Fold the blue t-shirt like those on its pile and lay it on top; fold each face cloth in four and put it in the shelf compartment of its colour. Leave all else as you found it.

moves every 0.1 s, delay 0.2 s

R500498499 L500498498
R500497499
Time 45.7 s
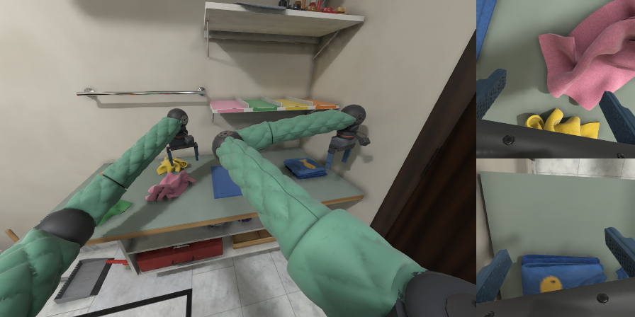C527 R611588409500600500412500452110e492554378 L433595425500600500412500452110e388589317 E472526

R500495499e499502500 L500495499e504496502
R499491498e498498499 L499491499e504492502
R499487498e498494500 L499487498e504489502
R500484498e499491500 L500485498e505486502
R500482499e499489500 L500482498e505483502
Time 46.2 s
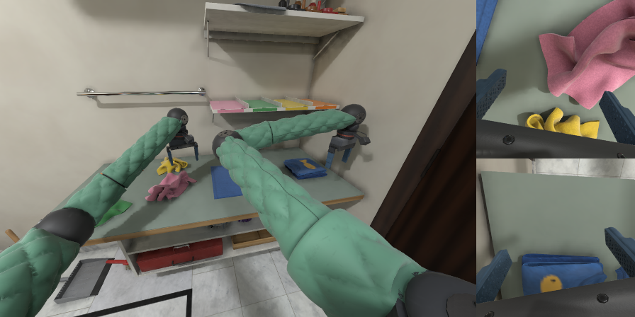C527 R611588409500600499412500452110e492553378 L433595425499600500412499452110e388589317 E472526

R500479499e499486500 L500478499e505479502
R500476499e499483500 L500476499e505477503
R500472499e499481500 L500473499e505475503
R500470499e499480500 L500471498e505475503
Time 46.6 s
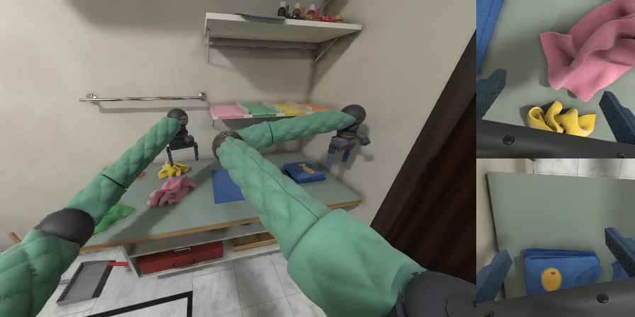C527 R611588409500600500412500452110e492552378 L433595425499600500412499452110e388588317 E472526

R499473498e499482500 L500473498e505476503
R499477498e499484500 L500477498e505478502
R500477499e499484500 L499478499e505477502
R500475499e499482500 L499475499e505476503
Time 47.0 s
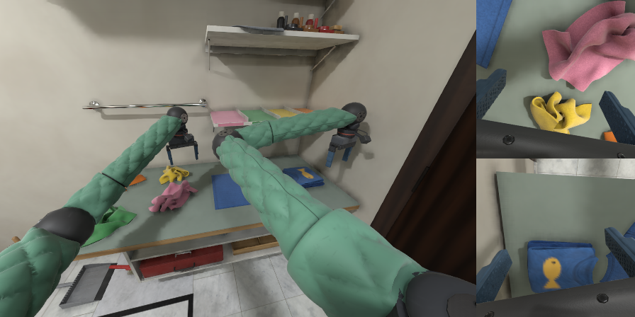C527 R611586409500600500412500452110e492553378 L433593425499600500412499452110e388588318 E472526

R500477498e499484500 L500476498e505478503
R499478498e499485500 L500478498e505479503
R500479498e499485500 L500480499e505479502
R500477499e499484500 L500478499e505478502
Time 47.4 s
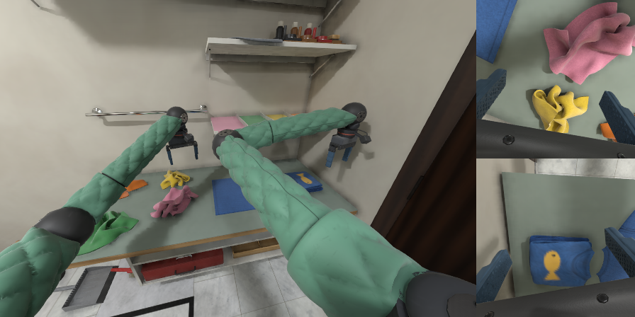C527 R611586409500600500412500452110e492551378 L433593425499600500412499452110e388587317 E472526

R500477499e499484500 L500477498e505477503
R500476498e499484500 L500476498e505477503
R499478498e499485500 L499478498e505478502
R499476498e499483500 L500476498e505477503
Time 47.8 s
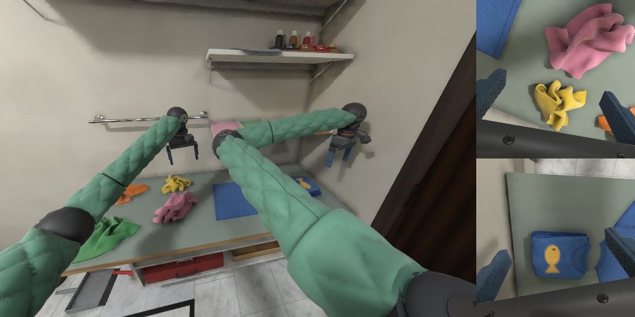C527 R611587409500600500412500452110e492553378 L433594425499600500412499452110e388588317 E472526

R500479498e499486500 L500480498e505479503
R500479499e499486500 L500479499e505479503
R500480499e499487500 L499481499e506481503
R499479499e499486500 L500479498e506480503
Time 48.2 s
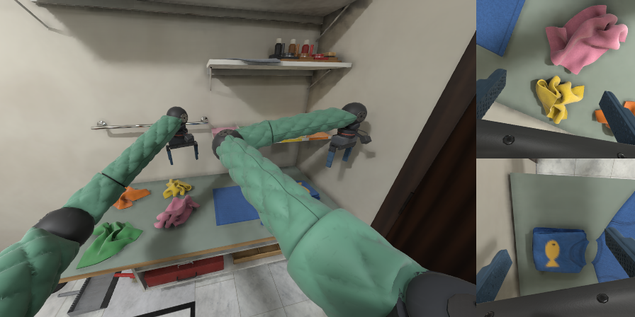C527 R611586409500600500412500452110e492552378 L433593424499600500412499452110e388588317 E472526

R500477498e499485500 L500478498e505478503
R500479498e499487500 L500479498e505479503
R500479498e499487500 L499480498e506480503
R499478499e498484500 L500478498e506478503
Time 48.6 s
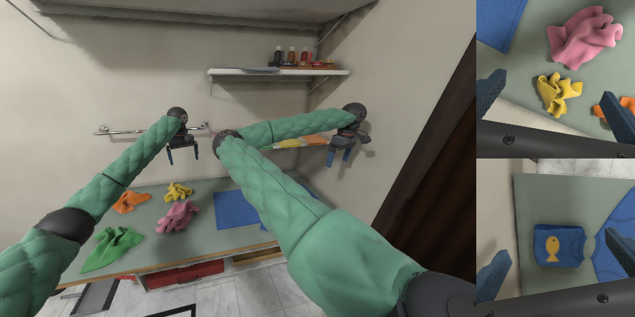C527 R611586409500600500412500452110e492551378 L433593424499600500412499452110e388587317 E472526

R500477498e499483500 L500476498e505476503
R500479498e499486500 L500479498e505478503
R500479498e499486500 L499480499e506479503
R499478498e499485500 L499478499e506478503
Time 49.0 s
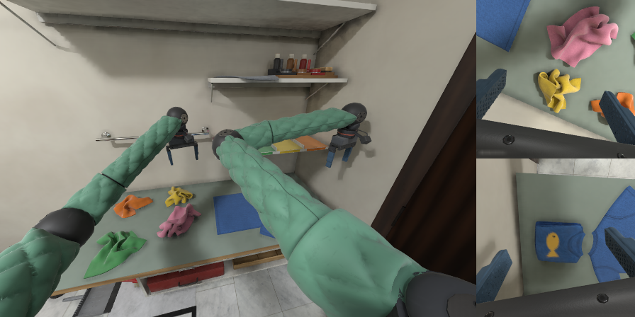C527 R611587409500600500412500452110e492552377 L433593424499600500412499452110e388588317 E472526

R500477498e499484500 L500476498e506476503
R500475498e499483500 L500475498e505475503
R500476498e499484500 L500477498e506477503
R499477499e499484500 L500477498e506477503
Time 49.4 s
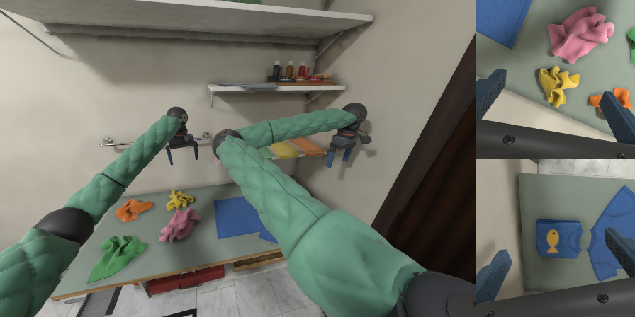C527 R611587408500600500412500452110e493552377 L433594424499600500412499452110e388587317 E472526

R499477498e499484500 L500478498e506477503
R500477498e499484500 L499477499e505476503
R500477498e499485500 L499478498e506477503
R500477498e499485500 L500478498e506477503
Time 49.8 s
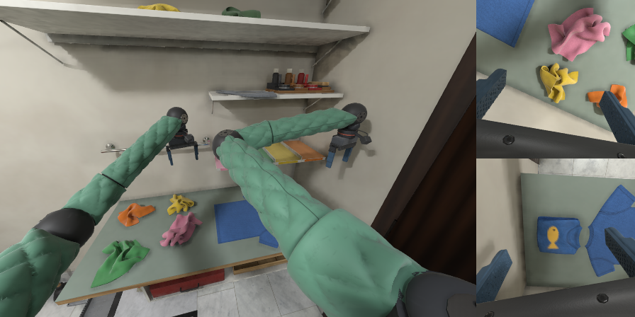C527 R611587408500600500412500452110e492551377 L433594424499600500412499452110e388587317 E472526

R500477498e499484500 L500477498e506476503
R500478498e499484500 L500477498e506476503
R500476498e498483500 L500476498e506475503
R499477498e498483499 L500477498e506475503
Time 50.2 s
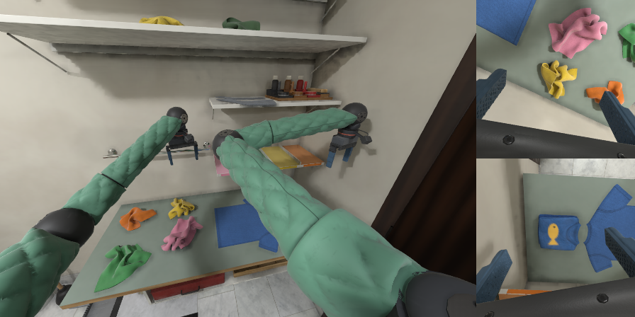C527 R611587408500600500412500452110e493552377 L433594424499600500412499452110e388588316 E472526

R499480498e498485499 L500480498e506477503
R500483499e498488500 L499484498e506481503
R500486499e499492500 L499487498e506484503
R500490498 L500490498e506489503
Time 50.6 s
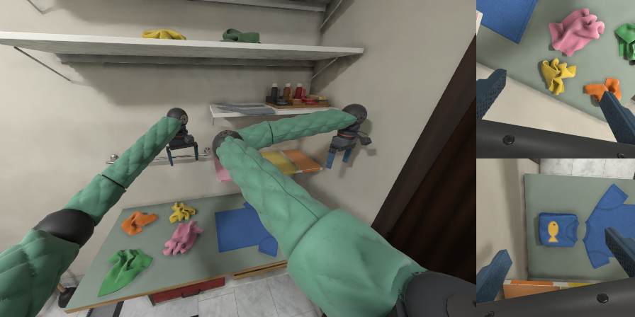C527 R611588408500600500412500452110e492553377 L433595424499600500412499452110e388589316 E472526

R500493498 L500493498e506492504
L500496498
hold
hold
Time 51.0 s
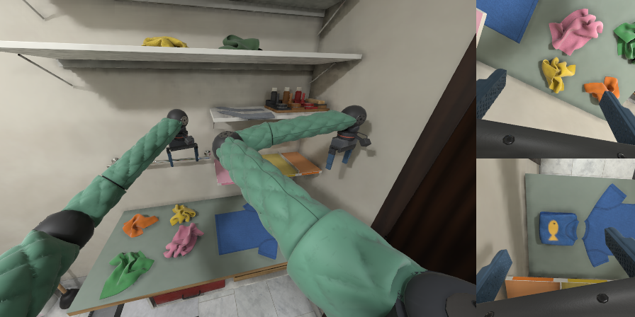C527 R611589408500600499412500452110e492554377 L433596424499600500412499452110e388590316 E472526

L498505490501504500460e493498497
L496513482502508501460e479497490
L493521474502511501460e469497484
L492525470502514501500e466496481
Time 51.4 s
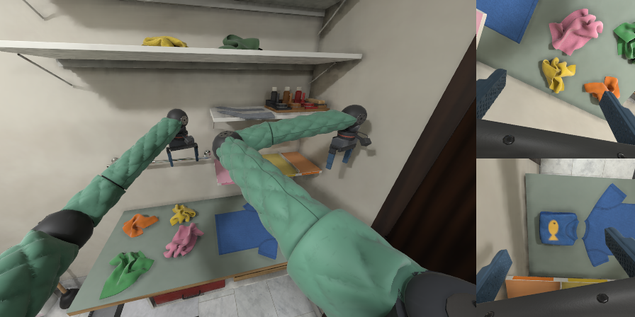C527 R611589408500600499412500452110e492554377 L433598422499600500411499455110e382590313 E472526

L493529467502515501500e463493478
L495530467502516501500e466490479
L495529469502516501460e473501479
L495530469502516502460e479514479
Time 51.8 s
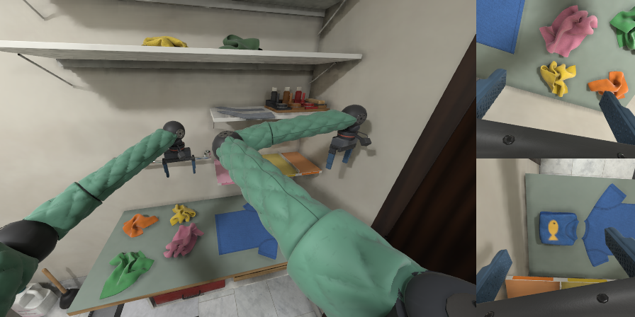C527 R611588408500600500412500452110e493554377 L431609410497600505404498473092e366587303 E472526

L496532468502515502500e482520479
L497531467502515501500e482518478
L497530467502515501500e483518477
L497529468502515502500
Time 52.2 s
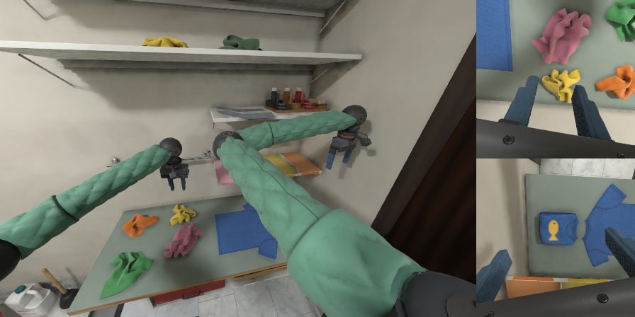C527 R612588409500600499412500452110e493554378 L429620400495600508400496492041e358591295 E472526

L498530469502515502500
L498530470502515502500
L500531471502515501500
L501531470502516501500
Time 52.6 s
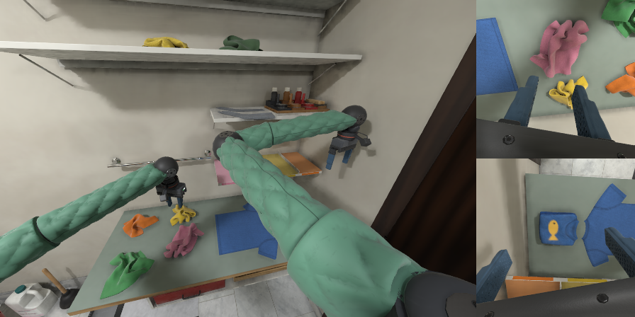C527 R612589409500600500412500452110e493554378 L428636386495599513402493517041e349600282 E472526

L501531470501515501500
L500531469500514501500
L501532468498514501500
L501531469497514501500
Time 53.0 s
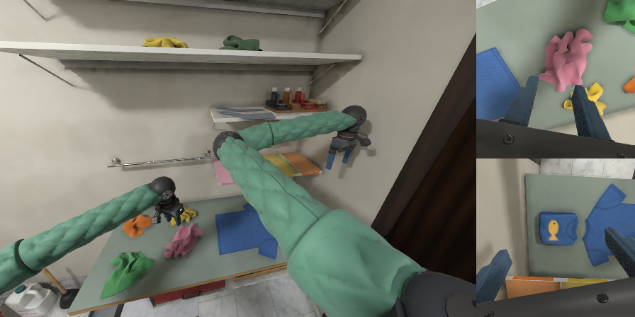C527 R612589409500600500412500452110e493554378 L429649374496599516408490538041e343606272 E472526

L501532469496514500500e497518483
L501531469496513500500e497519482
L501532469496513500500
L501533469496514501500
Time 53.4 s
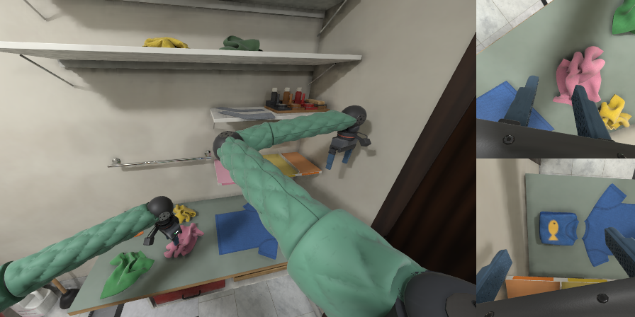C527 R612589409500600500412500452110e493554378 L429663361498599513418491556041e341613264 E472526

L500533470496514501500
L502532470497514500500
L503533470497514500500
L503533470496513500500
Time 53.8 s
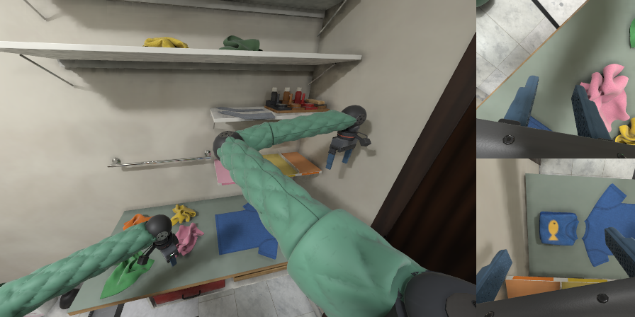C527 R612588409500600500412500452110e493554378 L430675351499600508429494570041e340616259 E472526

L504530472496512500500
L504525475497511501500e500506495
L503519481498509501500e500503498
L502514486499507500500
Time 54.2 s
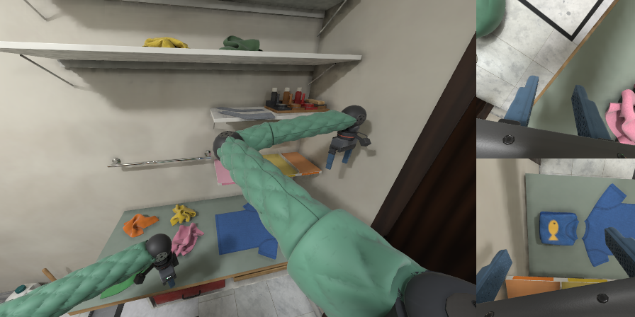C527 R612588409500600500412500452110e493554378 L432691338500600502445498584041e339621252 E472526

L502507492
hold
hold
hold
